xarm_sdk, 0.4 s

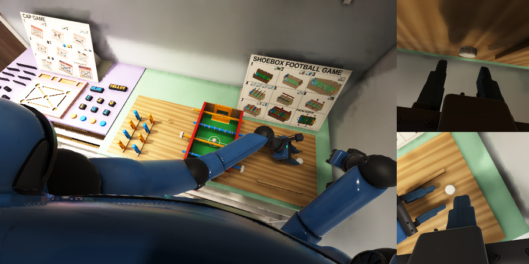R 428 -383 196, 48 -15 -87, -31 -95 0, 0. L 475 -312 55, 5 -80 -60, 100 3 4, 44. Base. Camera 93 18 794, 46 13 -88, 28 -96 0
right.set_servo_cartesian([427.8, -382.6, 195.7, -179.9, -30.0, -17.9])
right.set_gripper_position(0)
left.set_servo_cartesian([475.0, -311.9, 55.4, 176.7, 52.8, 89.3])
left.set_gripper_position(396)
base.move(0.0, 0.0, 0.0)

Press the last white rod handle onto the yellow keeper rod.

right.set_servo_cartesian([427.7, -382.8, 195.9, -179.8, -30.0, -17.8])
right.set_gripper_position(1)
left.set_servo_cartesian([481.2, -326.7, 50.7, 179.3, 61.0, 98.3])
base.move(0.1, 0.1, 0.0)
